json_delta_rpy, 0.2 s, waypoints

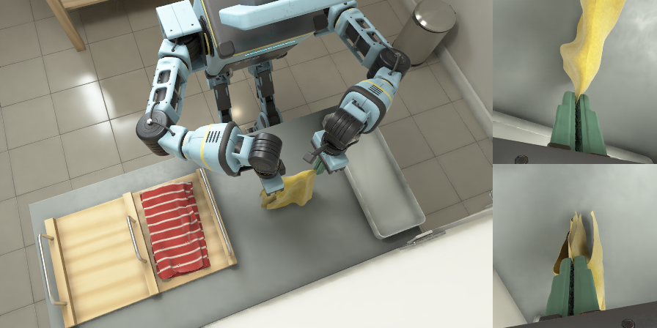R 573 -162 196, 14 9 -99, -99 2 -14, 2. L 574 -5 196, 14 -14 -98, -99 -2 -13, 3. Base. Camera 827 -370 1205, -32 16 -94, 35 93 4

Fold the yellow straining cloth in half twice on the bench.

{"right": {"position": {"x": 4.7, "y": -0.4, "z": 4.9}, "rotation": {"roll": -0.1, "pitch": -0.1, "yaw": 0.0}, "grip": 0.00}, "left": {"position": {"x": 2.5, "y": 0.4, "z": 3.0}, "rotation": {"roll": 0.0, "pitch": -0.1, "yaw": 0.0}}, "base": {"forward": 0.0, "left": 0.5, "turn_left": 0.0}}
